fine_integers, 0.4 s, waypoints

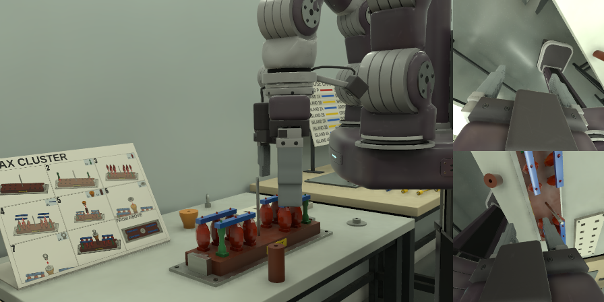R 275 -73 1030, 2 -3 -100, 75 -66 3, 58. L 239 409 1093, 1 -1 -100, 0 -100 1, 94. Base. Camera 238 1040 1222, 13 -98 -12, -99 -13 -3
27467,-7329,103002,28341,12702,61,5809,23932,40938,109306,31354,-8,103,9400,0,0,0

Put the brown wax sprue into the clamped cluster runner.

27144,3412,97806,29023,11801,-13,5809,23926,40992,109280,31347,-9,108,9400,-14,1,-1
